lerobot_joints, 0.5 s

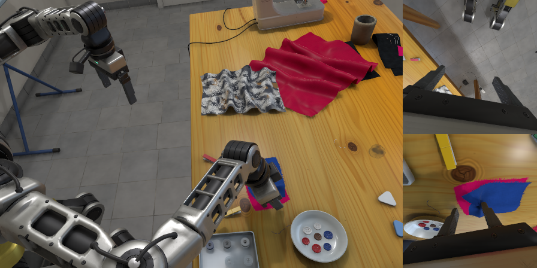R joints 60 76 -69 89 -113 66 -132, 480 -509 23, 32 -20 -93, 52 85 0, 53. L joints 95 3 -76 85 94 -105 83, 400 -53 192, 0 0 -100, 0 100 0, 110. Torso joints 303. Camera 134 -697 693, 43 52 -74, 68 -72 -12
{"right_j1.pos": 60.1, "right_j2.pos": 76.3, "right_j3.pos": -68.8, "right_j4.pos": 88.9, "right_j5.pos": -113.0, "right_j6.pos": 66.3, "right_j7.pos": -132.4, "right_grip.pos": 48, "left_j1.pos": 94.6, "left_j2.pos": 3.4, "left_j3.pos": -75.7, "left_j4.pos": 85.4, "left_j5.pos": 93.6, "left_j6.pos": -104.8, "left_j7.pos": 83.2, "left_grip.pos": 100, "t1.pos": 303.4}

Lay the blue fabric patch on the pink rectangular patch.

{"right_j1.pos": 63.3, "right_j2.pos": 80.6, "right_j3.pos": -65.9, "right_j4.pos": 96.2, "right_j5.pos": -110.9, "right_j6.pos": 73.2, "right_j7.pos": -131.2, "right_grip.pos": 60, "left_j1.pos": 94.6, "left_j2.pos": 3.4, "left_j3.pos": -75.7, "left_j4.pos": 85.4, "left_j5.pos": 93.6, "left_j6.pos": -104.8, "left_j7.pos": 83.2, "left_grip.pos": 100, "t1.pos": 303.4}
